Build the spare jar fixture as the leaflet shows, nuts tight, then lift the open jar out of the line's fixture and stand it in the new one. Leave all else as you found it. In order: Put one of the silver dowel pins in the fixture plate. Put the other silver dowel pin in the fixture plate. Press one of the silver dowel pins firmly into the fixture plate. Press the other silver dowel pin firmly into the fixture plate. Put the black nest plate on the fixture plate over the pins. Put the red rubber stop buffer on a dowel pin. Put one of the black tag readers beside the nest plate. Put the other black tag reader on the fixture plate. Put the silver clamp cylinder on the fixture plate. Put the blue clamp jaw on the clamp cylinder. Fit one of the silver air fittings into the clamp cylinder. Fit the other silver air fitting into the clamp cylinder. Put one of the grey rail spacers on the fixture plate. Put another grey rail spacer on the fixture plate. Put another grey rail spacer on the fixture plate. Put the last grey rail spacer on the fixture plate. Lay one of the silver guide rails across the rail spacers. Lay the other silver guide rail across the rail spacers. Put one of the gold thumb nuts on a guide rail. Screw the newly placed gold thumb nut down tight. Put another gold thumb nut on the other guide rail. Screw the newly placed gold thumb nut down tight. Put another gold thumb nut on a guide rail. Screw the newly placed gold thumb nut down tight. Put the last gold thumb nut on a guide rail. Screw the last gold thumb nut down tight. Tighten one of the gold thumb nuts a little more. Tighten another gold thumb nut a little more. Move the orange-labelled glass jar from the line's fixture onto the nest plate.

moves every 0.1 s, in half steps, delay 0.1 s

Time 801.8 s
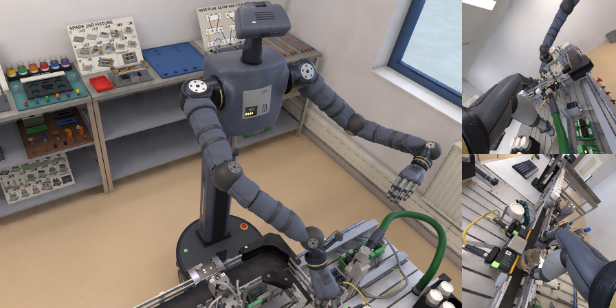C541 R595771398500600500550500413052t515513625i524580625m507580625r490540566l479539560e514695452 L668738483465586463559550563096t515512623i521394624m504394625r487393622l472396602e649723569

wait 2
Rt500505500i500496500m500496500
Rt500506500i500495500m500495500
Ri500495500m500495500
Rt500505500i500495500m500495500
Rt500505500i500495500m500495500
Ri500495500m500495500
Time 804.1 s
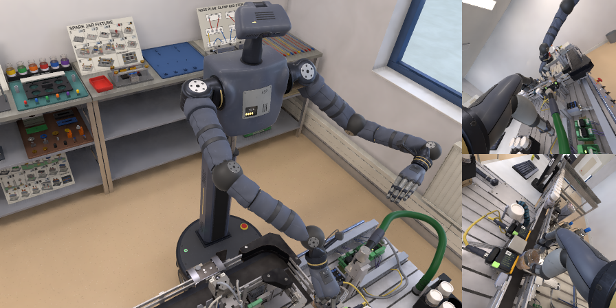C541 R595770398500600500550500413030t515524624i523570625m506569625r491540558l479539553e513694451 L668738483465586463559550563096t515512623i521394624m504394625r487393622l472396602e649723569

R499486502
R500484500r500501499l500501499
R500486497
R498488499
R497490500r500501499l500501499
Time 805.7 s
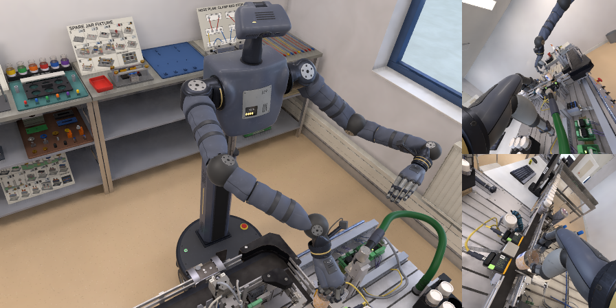C541 R594754398500600500549500413030t515524624i523570625m506568625r490543555l478542551e509685448 L668738483465586463559550563096t515512623i521394624m504394625r487393622l472396602e649723569

R502448501
R499448504
R498450512
R496452517t501520495
R496458525
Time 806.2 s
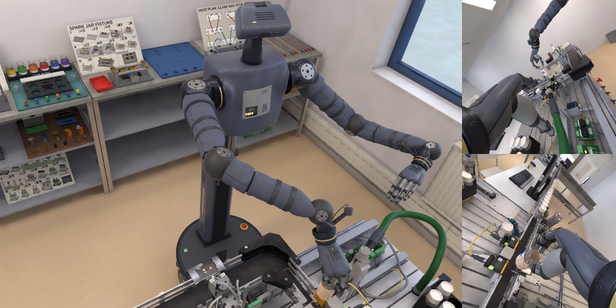C541 R594740400500600500550500413030t515524624i523570625m506568625r490543555l478542551e506677447 L668738483465586463559550563096t515512623i521394624m504394625r487393622l472396602e649723569

R497460529
R498464537
R496464540
R495468542
R495468542
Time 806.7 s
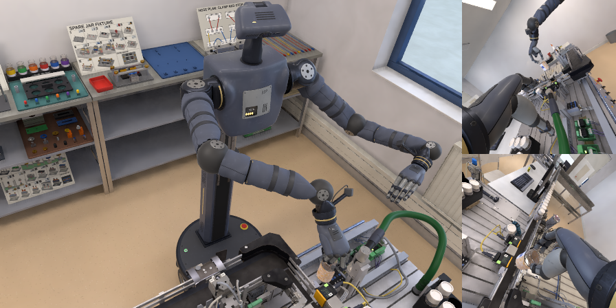C541 R593730410500600499550500413030t514524624i523569625m506568625r490543555l478542551e501670446 L668738483465586463559550563096t515512623i521394624m504394625r487393622l472396602e649723569

R493472543
R492476545
R494482546
R497486549
R497490552
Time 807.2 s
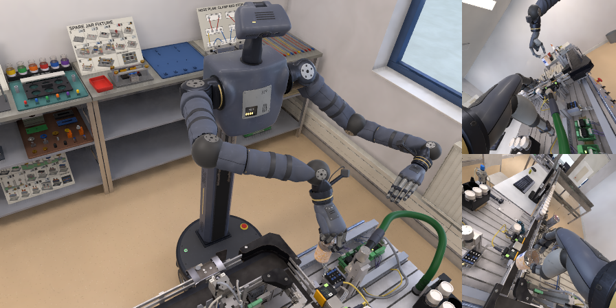C541 R592724423500600500549500413030t514524624i523569625m506568625r490543555l478542551e498666445 L668738483465586463559550563096t515512623i521394624m504394625r487393622l472396602e649723569

R497492552
R495496550
R494498552
R494498552
R494498552
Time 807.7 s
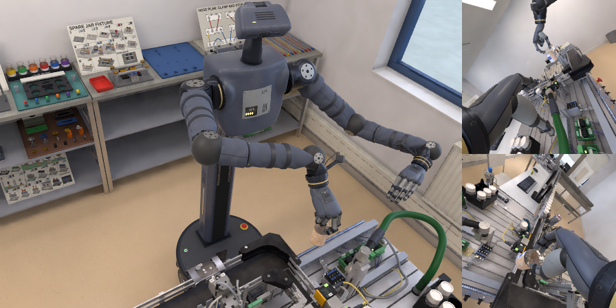C541 R591723437500600500549500413030t514524624i523569625m506568625r490543555l478542551e498664446 L668738483465586463559550563096t515512623i521394624m504394625r487393622l472396602e649723569

R495500550
R497500552
R494498552
R494496552
R493496553
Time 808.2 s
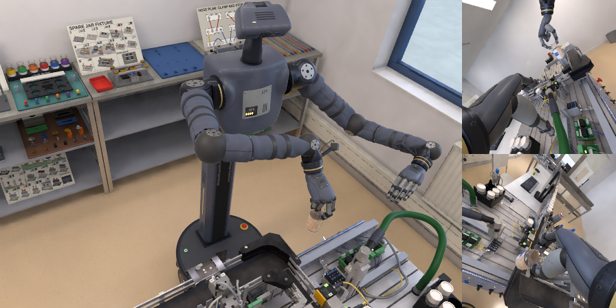C541 R589723452500600500549500413030t514524624i523569625m506568625r490543555l478542551e501663446 L668738483465586463559550563096t515512623i521394624m504394625r487393622l472396602e649723569

R493496553
R494494549
R497494542
R497496529
R498500519
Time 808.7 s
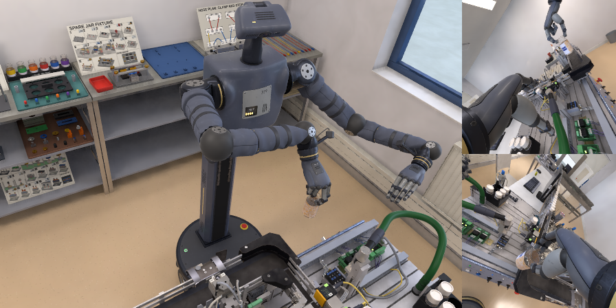C541 R588722464500600500550500413030t514524624i523569625m506568625r490543555l478542551e504661448 L668738483465586463559550563096t515512623i521394624m504394625r487393622l472396602e649723569

hold
R500500503
hold
hold
hold
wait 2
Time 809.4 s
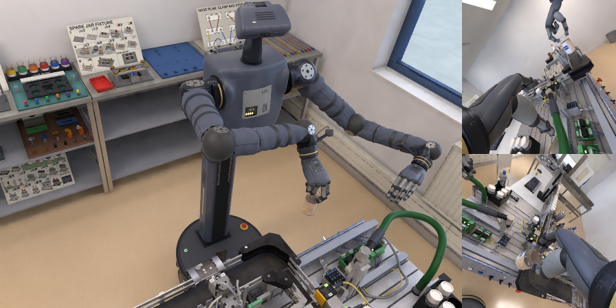C541 R588722465500600500550500413030t514524624i523569625m506568625r490543555l478542551e505661448 L668738483465586463559550563096t515512623i521394624m504394625r487393622l472396602e649723569

B499500496
B496500490
B493500483
B490500477
R494498501 B488500470
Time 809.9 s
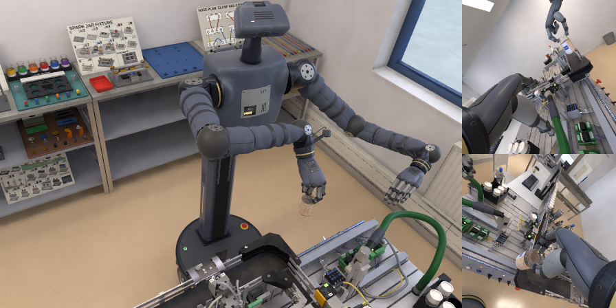C541 R582722464500600500545500411030t514524624i523569625m506568625r490543555l478542551e498661451 L663738479464586465562550560096t515512623i521394624m504394625r487393622l472396602e647723565

L496498499 B485500464
B483501458
B481501452
B478501448
B476501443
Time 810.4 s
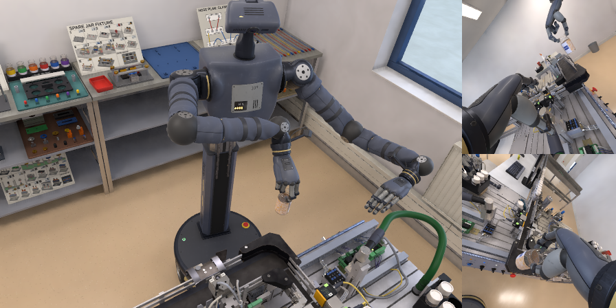C541 R559722465500600500530500405030t514524624i523569625m506568625r490543555l478542551e474661466 L641738466458586472571550549096t515512623i521394624m504394625r487393622l472396602e641723554

L497498503 B474501437
R497498503 B473502432
B471502429
R497498500 B470502427
L500498500 B468502425
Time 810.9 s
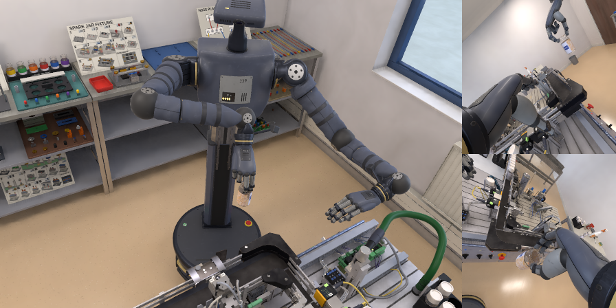C541 R524722474500600500504500400030t514524624i523569625m506568625r490543555l478542551e443661498 L603738453452586484582550528096t515512623i521394624m504394625r487393622l472396602e627723538

B467503421
B467503419
B467503419
Rt503520495 B466503420
B466503419
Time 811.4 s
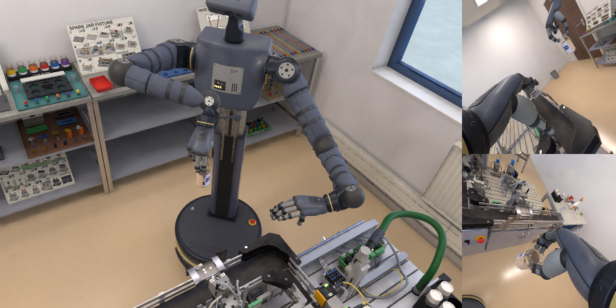C541 R488722496500600500472500404030t514524624i523569625m506568625r490543555l478542551e418661544 L557738452450586499586550501096t515512623i521394624m504394625r487393622l472396602e605723525

B466503419
B467503420
B468503422
B468503424
B469503427
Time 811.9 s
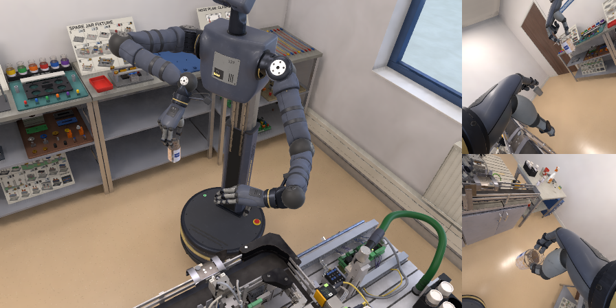C541 R461722529500600500444500417030t515524624i523569625m506568625r490543555l478542551e409661596 L512738465452587515583550475096t515512623i521394624m504394625r487393622l472396602e581723520

B471502430
B473502434
L503500500 B474502437
B476502441
B478502447
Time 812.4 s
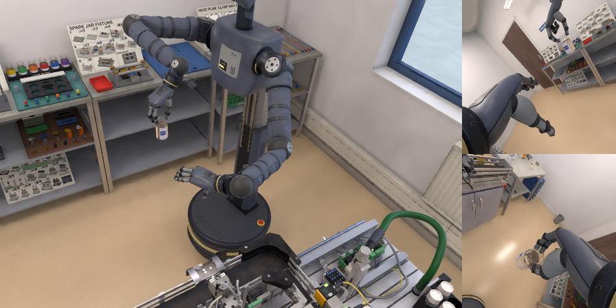C541 R447722560500600500425500434030t515524624i523569625m506568625r490543555l478542551e414661638 L481738486457586527573550454096t515512623i521394624m504394625r487393622l472396602e561723521

R501500498 B480502452
B483502458
B485501464
L503502497 B487501469
B490501474
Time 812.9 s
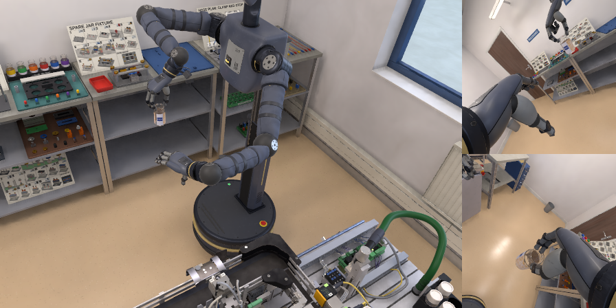C541 R443722581500600500415500447030t515524624i523569625m506568625r490543555l478542551e422661663 L465738502462586533566550444096t515512623i521394624m504394625r487393622l472396602e550723524

R501498498 B493501481
B496501488
R500500497 L501500498 B499501493
B502501493
B505501489
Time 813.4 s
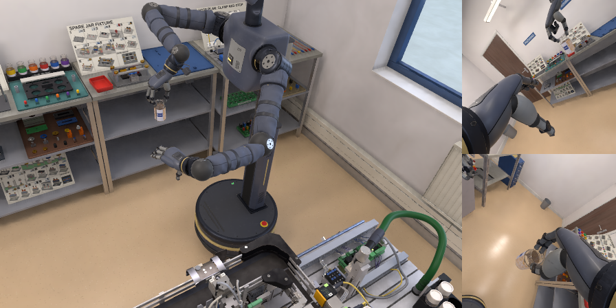C541 R442722585500600500413500450030t515524624i523569625m506568625r490543555l478542551e425661668 L462738506463586534563550441096t515512623i521394624m504394625r487393622l472396602e547723525

R498500499t501520495 L498500499 B509501481
B513501473
R495500503 L493500502 B516500465
L493502502 B520500458
B524500453
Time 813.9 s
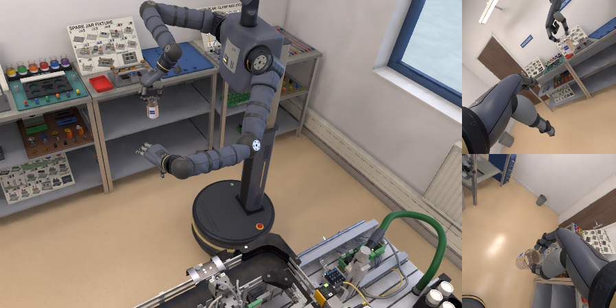C541 R430722592500600500409500458030t514524624i523569625m506568625r490543555l478542551e420661676 L442738510466586538558550436096t515512623i521394624m504394625r487393622l472396602e529723522

B527499445
L497500500 B530499436
R497500503 B533498431
R496500505498500499500 B536497426
B538497423
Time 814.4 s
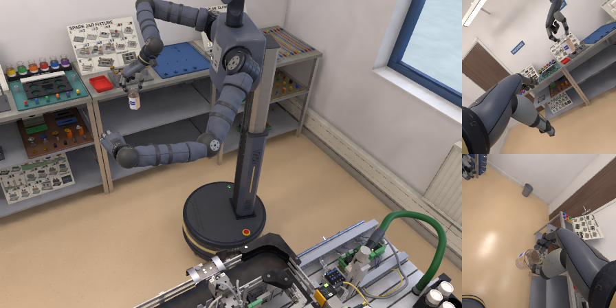C541 R405722610500600500402500478030t514524624i523569625m506568625r490543555l478542551e413661695 L400738528475586544543551425096t515512623i521394624m504394625r487393622l472396602e487723522

B540496421
B543496418
R500500503 B545496417
B545495416
L499500504 B546495413
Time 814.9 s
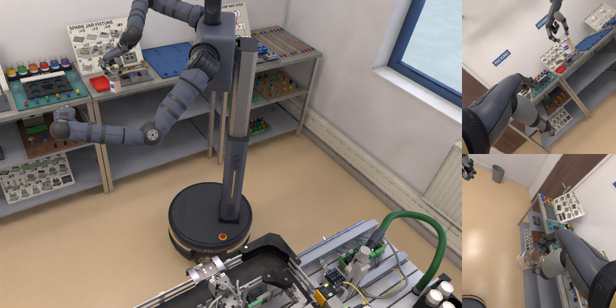C541 R378722644500600500400500508029t514524624i523569625m506568625r490543555l478542551e411661724 L348738568489586549519550416096t515512623i521394624m504394625r487393622l472396602e430723536

B547495415
B547495416
B547495417
B547495419
B546495421
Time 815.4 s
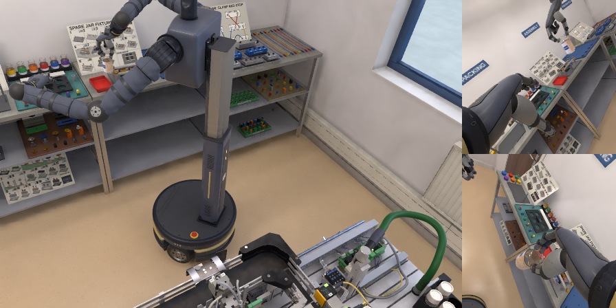C541 R361722690500600500408500539029t514524624i523569625m506568625r490543555l478542551e418661754 L308738627506586550491550414096t515512623i521394624m504394625r487393622l472396602e375723571

B545495423
B544495426
B542496429
B539496433
B537496436
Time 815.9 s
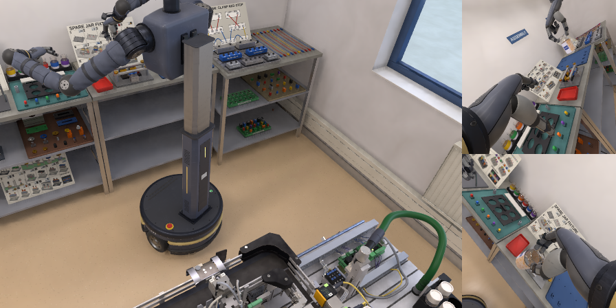C541 R359722734500600499424500565029t514524624i523569625m506568625r490543555l478542551e432661779 L290738690520586546466550420096t515512623i521394624m504394625r487393622l472396602e338723616

B535496441
L503498497 B533497447
R501498498 B530497452
B526497457
B522498464
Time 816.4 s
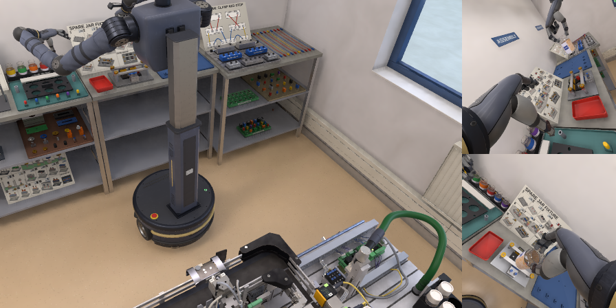C541 R366722767500600499440500580029t514524624i523569625m506568625r490543555l478542551e447661794 L289738738530586540449550430096t515512623i521394624m504394625r487393622l472396602e319723655

B519498472
B516498477
R499498494 L499498494 B512498482
B508498488
B505499493
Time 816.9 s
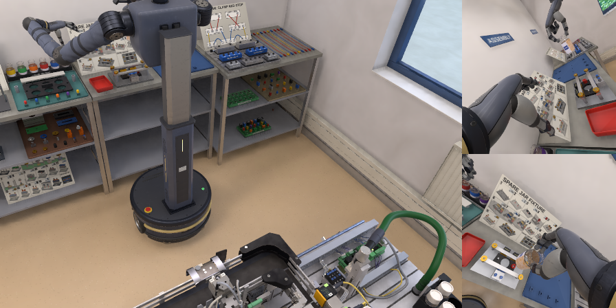C541 R370722780500600499447500585029t514524624i523569625m506568625r490543555l478542551e453661799 L291738759533587537443550435096t515512623i521394624m504394625r487393622l472396602e313723673

hold
L501498496
hold
hold
hold
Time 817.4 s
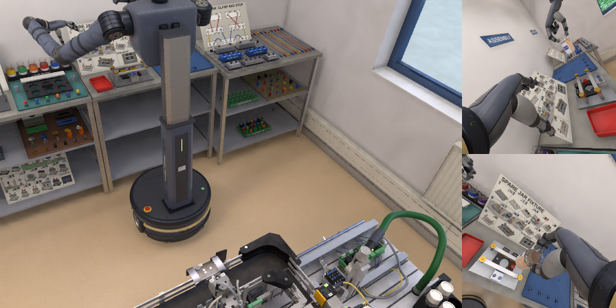C541 R370722779500600500448500585029t514524624i523569625m506568625r490543555l478542551e453661800 L291738758533586538443550435096t515512623i521394624m504394625r487393622l472396602e313723674

hold
hold
hold
hold
R500508500 B500500500
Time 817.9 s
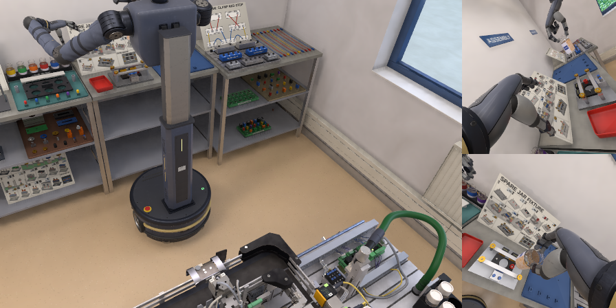C541 R371722780500600500448500585029t514524624i523569625m506568625r490543555l478542551e454661800 L292738759533586538443550435096t515512623i521394624m504394625r487393622l472396602e313723674

R496520502
R493534502
R490544502
R489548501
R490548500
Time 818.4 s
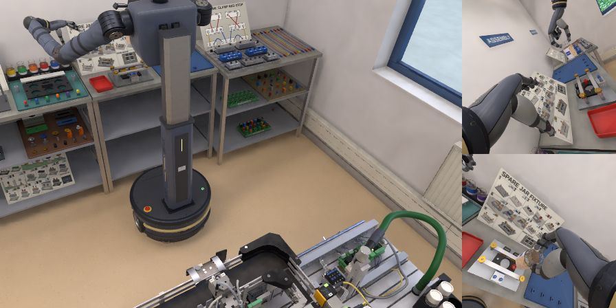C541 R369732780500600500448500585029t514524624i523569625m506568625r490543555l478542551e451667800 L292738759533586538443550435096t515512623i521394624m504394625r487393622l472396602e313723674

R492548501
R492548501
R489548501
R489546501
R492546501
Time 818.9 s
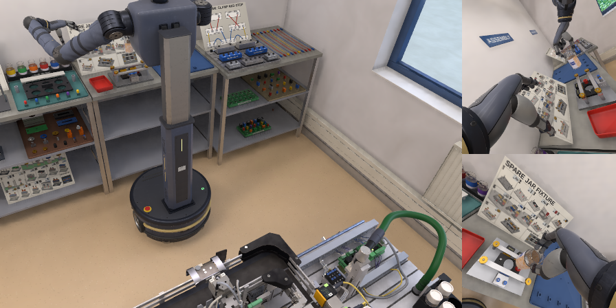C541 R366745781500600499448500585029t514524624i523569625m506568625r490543555l478542551e447675799 L292738759533586538443550435096t515512623i521394624m504394625r487393622l472396602e313723674

R496548502
R496548502
R496548499
R496548499
R497548497
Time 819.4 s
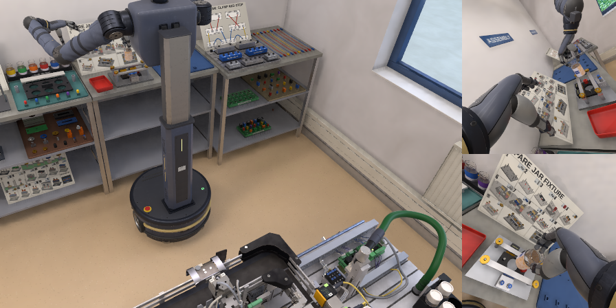C541 R364759781500600500448500585029t514524624i523569625m506568625r490543555l478542551e444683797 L292738759533586538443550435096t515512623i521394624m504394625r487393622l472396602e313723674

R498542499
R500536500
R502528501
R502516501
R500506500
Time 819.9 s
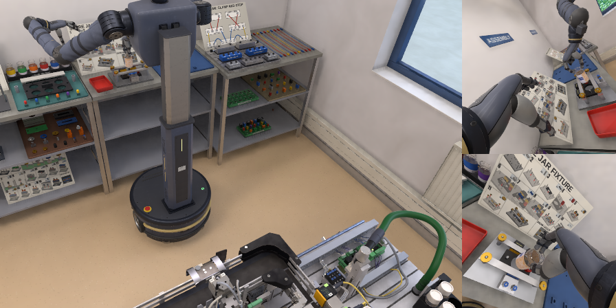C541 R364768781500600500448500585029t514524624i523569625m506568625r490543555l478542551e443689796 L292738759533586538443550435096t515512623i521394624m504394625r487393622l472396602e313723674

R500502500
hold
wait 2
R502500501
R503504503
R503508503
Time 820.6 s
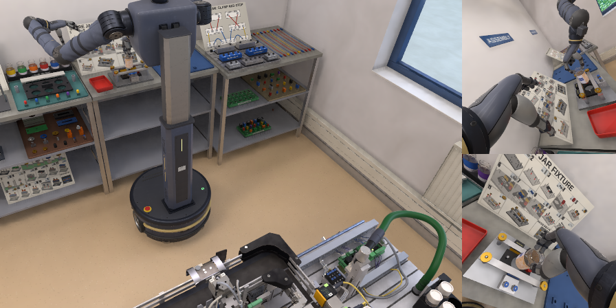C541 R364769781500600500448500585029t514524624i523569625m506568625r490543555l478542551e443689796 L292738759533586538443550435096t515512623i521394624m504394625r487393622l472396602e313723674

R503510503
R502510501
R500508500
R498510499
R500512497
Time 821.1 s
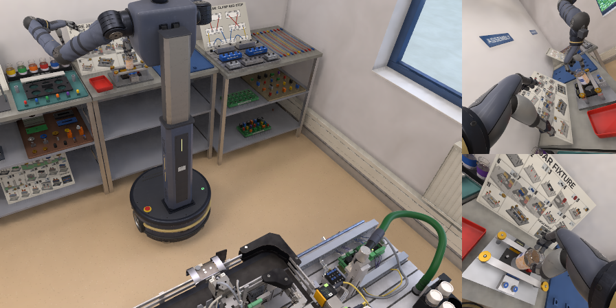C541 R364772782500600500448500585029t514524624i523569625m506568625r490543555l478542551e443691796 L292738759533586538443550435096t515512623i521394624m504394625r487393622l472396602e313723674

R501512498
R502510501
R502508501
R502508501
R500510500
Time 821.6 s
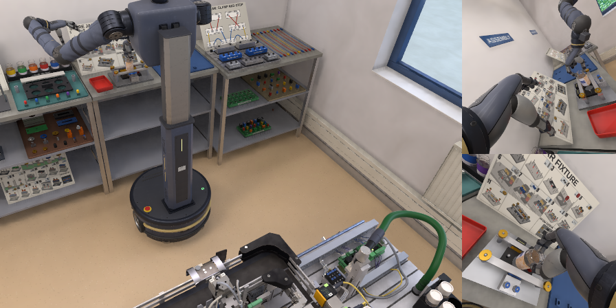C541 R364775782500600500448500585029t514524624i523569625m506568625r490543555l478542551e443693795 L292738759533586538443550435096t515512623i521394624m504394625r487393622l472396602e313723674

R501510498
R501508498
R503508500
R501510498
R500510500
